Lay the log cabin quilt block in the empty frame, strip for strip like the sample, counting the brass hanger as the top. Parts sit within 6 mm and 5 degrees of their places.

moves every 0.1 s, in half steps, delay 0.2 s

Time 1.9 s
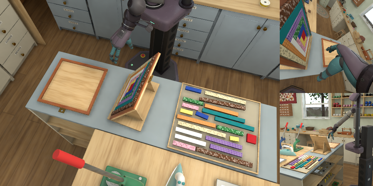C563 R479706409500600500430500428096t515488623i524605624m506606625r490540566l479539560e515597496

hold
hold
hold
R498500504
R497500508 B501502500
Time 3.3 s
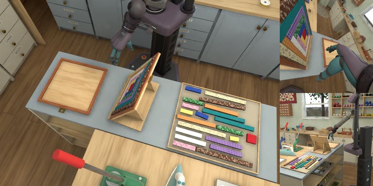C563 R479708408500600500430500428096t515488623i524605624m506606625r490540566l479539560e519600495

R480498536 B504515499
R480500538 B504515499
R478498540 B505516500
R478500540 B505516500
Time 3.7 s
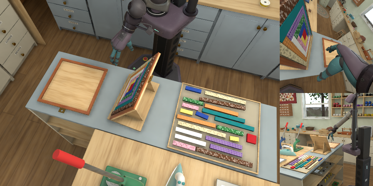C563 R480708408500600500430500428096t515488623i524605624m506606625r490540566l479539560e523600493

R478500540 B505516500
R478498540 B504516500
R478498540 B504515500
R480500538 B504514500
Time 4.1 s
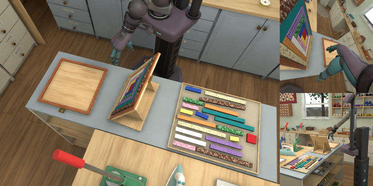C563 R479708408500600500430500428096t515488623i524605624m506606625r490540566l479539560e528600490

R480500536 B504514500
R480500534 B504513500
R482500532 B503512500
R483498530 B503511500
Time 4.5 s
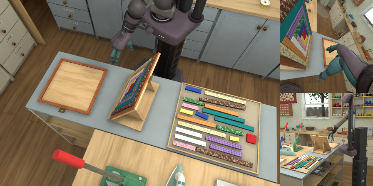C563 R479708409500600500430500428096t515488623i524605624m506606625r490540566l479539560e533600487

R485498527 B503510499
R488498523 B502508500
R490500519 B502506500
R492500515 B501505500
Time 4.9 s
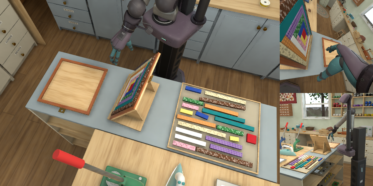C563 R479708409500600500430500428096t515488623i524605624m506606625r490540566l479539560e537600485

R495500512 B501503500
hold
R497498506
hold
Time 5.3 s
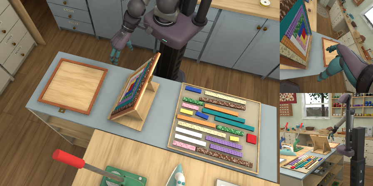C563 R479708409500600500430500428096t515488623i524605624m506606625r490540566l479539560e539600484

hold
hold
R509482489t500508501i500489501m500492500
R523464476t500512501i500485501m500488500
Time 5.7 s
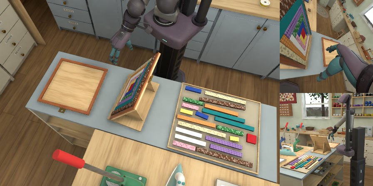C563 R479708410500600500430500428096t515488623i524605624m506606625r490540566l479539560e539600484

R538434460500498500500t500513501i500487500m500488500
R554412445502496498500t500512500i500489500m500488500
R567392433504494498500t500513500i500489500m500488500
R582384424506492497500t500511500i500495500m501488500
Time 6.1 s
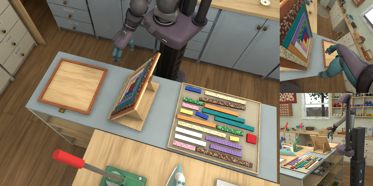C563 R483702405500600500431500428076t515501624i524590625m506594625r490540566l479539560e540600487

R597384420509492495500t500505500i500495500m501495500
R609392417511490495500t500499500i500499500m501500500
R622410414511488495500t500506500i500495500m500498500r500500499l500500499
R632432413513486495500t500502500i500499500r500501500
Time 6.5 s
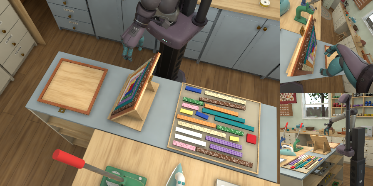C563 R496683393502600504434504425055t515512624i524582625m507582625r490540566l479539560e542601491

R642458413513486495500t500507500i500496500m499495500r500500499
R648482413511486495500t500499500i500501500m500499500r500500501
R650504413511486495500
R652522418509484495500
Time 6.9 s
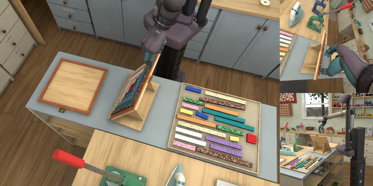C563 R518672378503599511440511421048t515516624i524578625m506579625r490540566l479539559e538600485

R649540419506484497500m500501500
R649552423504484496500
R647562425502486498500
R644568429500486498500
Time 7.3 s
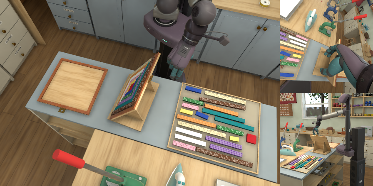C563 R543676364504599517447516417051t515514624i524580625m507580625r490540567l479539559e533601467

R642576431498486500500
R638580432494486499500
R636586434492486499500
R636588436490488501500r500500499
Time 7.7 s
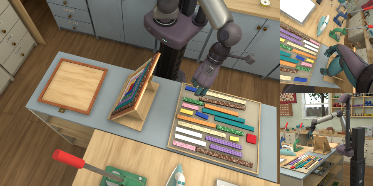C563 R566688352503598518454517413051t515514624i524580625m507580625r490540567l479539559e536606447

R633592438488488501500
R631596438486490501500
R629598439484490500500
R629600439484490500500
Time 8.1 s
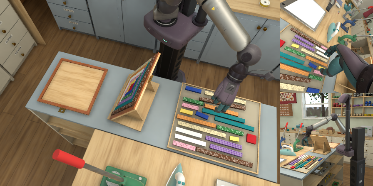C563 R589703341501599513460513409051t515513624i524580625m507580625r490540566l479539559e546616430

R627602441486490501500
R625604441486490499500
R621604440488492499500
R615600444490492499500
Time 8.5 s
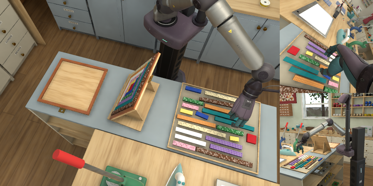C563 R610719330500600506465506406051t515513624i524580625m507580625r490540566l479539559e561631417

R604590449492494499500
R587578457494494499500
R566560467494496499500
R547544477
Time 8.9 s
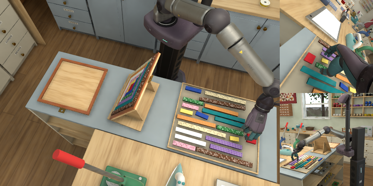C563 R629736320500600502469502405051t515513624i524580625m507580625r490540566l479539559e576652410

R526526487
hold
R502502498
hold
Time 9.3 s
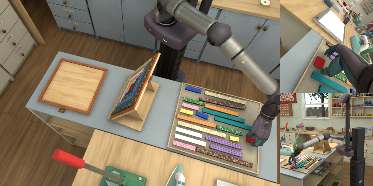C563 R637743316500600500470500404051t515513624i524580625m507580625r490540566l479539559e584670408

hold
hold
R498514504500498500500
R498528504
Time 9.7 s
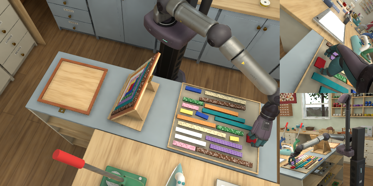C563 R637743316500600500470500404051t515513624i524580625m507580625r490540566l479539559e585672408

R497534506
R498530504
R498522504
R498518504
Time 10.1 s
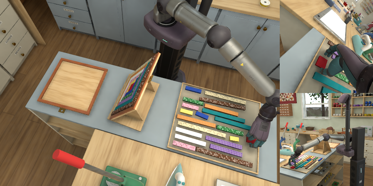C563 R637748316500600500471500404051t515513624i524580625m507580625r490540566l479539559e585673408

R498514504
R500510504
hold
hold
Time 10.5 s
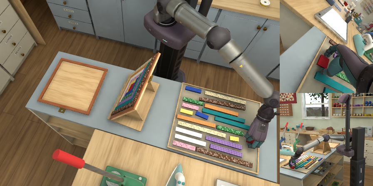C563 R637751316500600500471500404051t515513624i524580625m507580625r490540566l479539559e585675408

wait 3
R498498504
R495496506
hold
hold
R498498504
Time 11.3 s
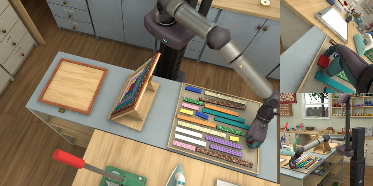C563 R637751316500600500471500404051t515513624i524580625m507581625r490540566l479539559e585676408

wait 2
R500496504
R500494504t500505500i500495500m500495500
hold
Rt500505500i500495500m500495500
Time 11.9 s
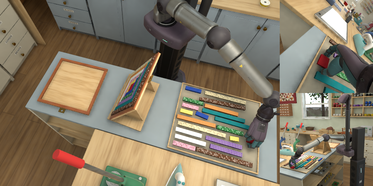C563 R637751316500600500471500404051t515514624i524580625m506580625r490540566l479539559e585675408

R498496504t500504500i500495500m500495500
Rt500504500i500495500m500495500
Rt500500499i500499500m500499500
Rt500505499i500499499m500499499
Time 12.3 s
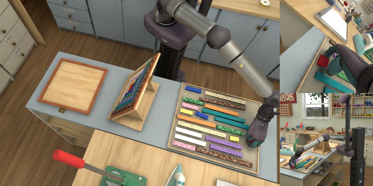C563 R637751316500600500471500404041t515518625i524574626m506574626r490540566l479539559e585674408

Rt501510498i500497499m500497498r500501498l500501498
Rt501513498i499495499m500495498r500500497l501500497
Rr500500497l501501497
Ri499494499r500500497l501501498
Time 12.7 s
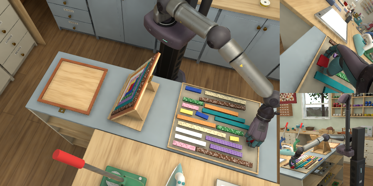C563 R637751316500600500471500404040t515519624i524574625m507574625r490540565l478540558e585674408

Rm499495499r500500497l500500498
Rr500500497l500500498
Rr500500497l500500498
hold
R498494504m500495499r500501497l500501498
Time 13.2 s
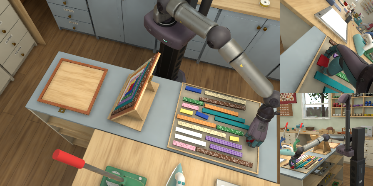C563 R637751316500600500471500404039t515519624i523573625m506574625r490540561l479540555e585674408

R498488504
R498472504
R498454502r500501499l500501499
R498440502
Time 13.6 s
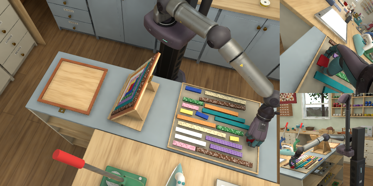C563 R637750316500600500471500404039t515519624i523573625m506573625r490541557l478541552e585674408

R498436504
R498446504r499501499
hold
hold
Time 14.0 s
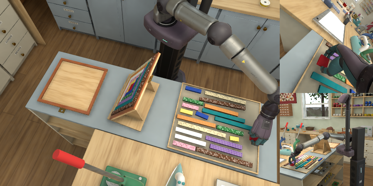C563 R637741316500600500471500404039t515519624i523573625m506573625r490542557l478542551e584669409

hold
hold
R481486510
R460472518e464438498
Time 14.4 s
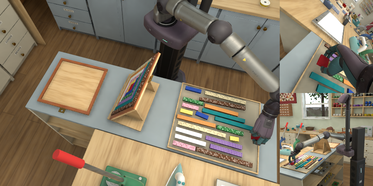C563 R637738316500600500471500404039t515519624i523573625m506573625r490542556l478542551e584667409

R429452529
R405438538
R384424546
R370416553
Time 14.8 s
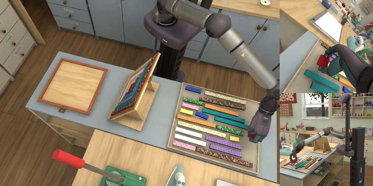C563 R630734319500600500471500404039t515519624i523573625m506573625r490542556l478542551e579658409

R361412556t500511498r500501500
R359410557
R359410557e402394568
R361410558e404406574
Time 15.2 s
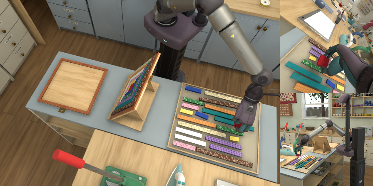C563 R609720327500600499471499404039t515519624i523573625m506573625r490543556l478542551e564634416

R361410556
R359410555
R359408555
R359408555
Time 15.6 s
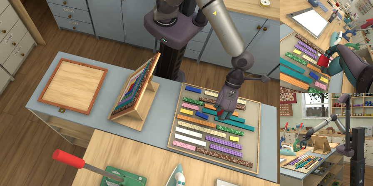C563 R586706336500600499471499404039t515519624i523573625m506574625r490543556l478542551e548617428

R361410558
R361412558
R359414557
R357414555
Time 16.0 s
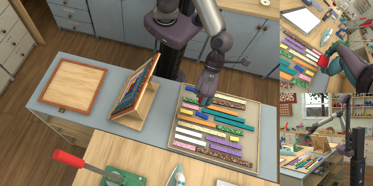C563 R563691344500600499471500404039t515519624i523573625m506574625r490543556l478542551e536607445

R355418555
R355422557500498500500
R353430559
R349440558
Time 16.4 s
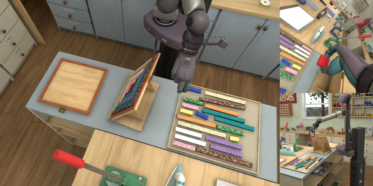C563 R539677353500600500471500404039t515519624i523573625m506574625r490543556l478542551e532601463

R343460558
R339484557
R341516556
R346546552
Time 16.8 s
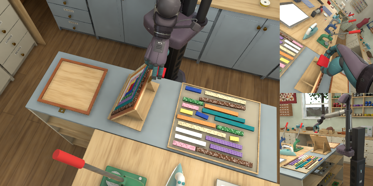C563 R515669362501600500472500404039t515519624i523573625m506574625r490543556l478542551e533600475

R354574549
R358590545
R365602542
R369608540
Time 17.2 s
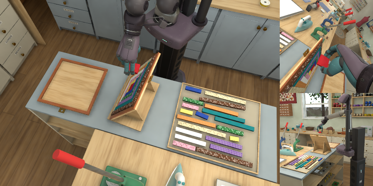C563 R490676370501600500472500404039t515519624i523573625m506574625r490543556l478542551e532600475

R373612541
R373612541
R373610541500498502500
R373610541
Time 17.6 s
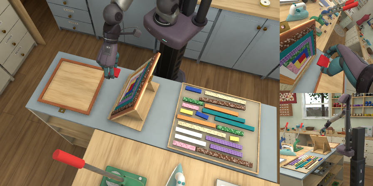C563 R468694376501600500472500404039t515519624i523573625m506574625r490543556l478542551e521602467

R373610541
R371608541
R371606543
R371604541
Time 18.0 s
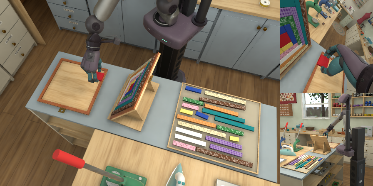C563 R447713382500600500473500404039t515519624i523573625m506574625r490543556l478542551e503608462

R371602541
R377596539
R390584537
R406570532
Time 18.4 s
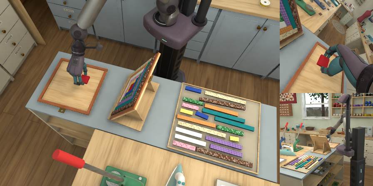C563 R425730388501600500473500404039t515519624i523573625m506574625r490543556l478542551e482620462

R427554524
R446540518
R469524511
hold
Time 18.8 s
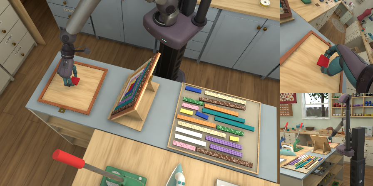C563 R410742393501600500473500404039t515519624i523573625m506574625r490543556l478542551e469633463

hold
hold
hold
hold
hold
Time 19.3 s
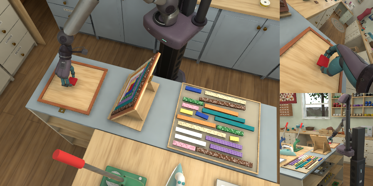C563 R407744394500600500473500404039t515519624i523573625m506574625r490543556l478542551e466637463

R504498498
hold
R504498498
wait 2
R502516500500500498500
R502530500
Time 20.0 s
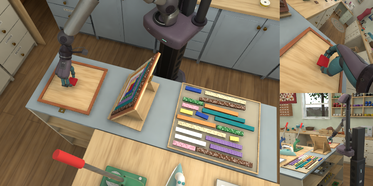C563 R407744394500600500473500404039t515519624i523573625m506574625r490543556l478542551e466637463

R502536500
R502528500
R502520502
R502512502t500508499i500495499m500496499
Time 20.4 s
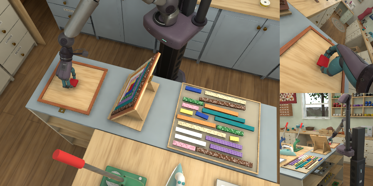C563 R407748394501600500473500404039t515519624i523573625m506574625r490543556l478542551e465639463

R502506502t500503500i500498500m500499500
Rt500499500i500501500m500501500
Rt500497500i500504500m500503500
Rt500495500i500506500m500505500
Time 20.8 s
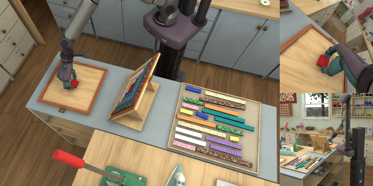C563 R407750394501600500473500404040t514519624i524573625m506574625r490543556l478542551e463641463

Rt500496500
Rm500504500r500499502l501498502
Rm500502500r500498506l500499503
Rr500499505l501498505
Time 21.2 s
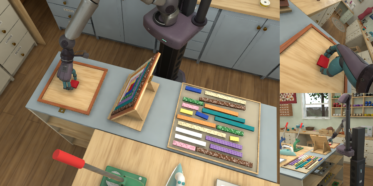C563 R407751394501600500473500404049t514514624i524579625m506578625r490543556l478542551e463641463

Rr500499503l500500504
Rt501500500i500501500r500500502l500500502
Rr500500502l500500502
Rr500500502
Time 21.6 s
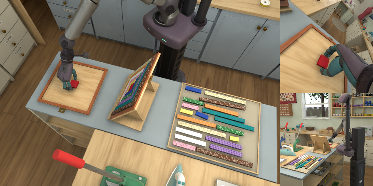C563 R407751394501600500473500404051t514513624i524580625m506580625r490541562l478540556e463641463

Rr500500502
Rr500500502l500500501
R502492500
R502482500
R510470497t500512500i500488500m500488500r500499501l501499501
R527462493
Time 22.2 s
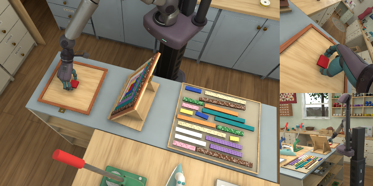C563 R407750394501600500473500404052t515513624i524580625m506580625r490541565l478540558e463641463

R552450483t500511500i500488500m500488500
R577438474t500508500i500495500
R598422464t500502500i500495500m500495500
R615410458t500503500
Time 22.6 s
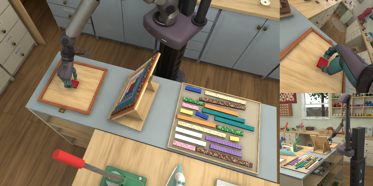C563 R411745393501600500473500404029t515524624i524569625m506568625r490540566l479539559e467636463

R625400455i500499500
R629396455t500506499i500497499m500497499r500500498l500500499
R631394456500498500500t500501500i500499500m500499500r500501500l501500500
R629394455t500505499i500497499m500498499r500500499l500500499
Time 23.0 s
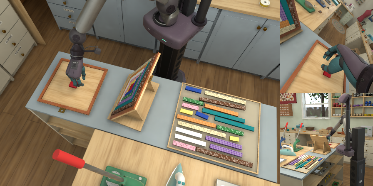C563 R428731386501600500473500404021t515528624i524564625m506564625r490540566l479539559e479623461

R629392455t500499500i500501500m500501500r500500501l500500501
R629392455500498498500
R627390455i500502501m500502501
R627390455500496500500
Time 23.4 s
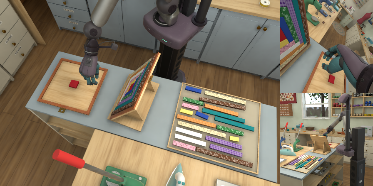C563 R449714378500600500474500404015t515532624i524562625m506562625r490540565l479539559e499610460

R625390457
R627390457
R627390457500498498500
R627392457500498498500
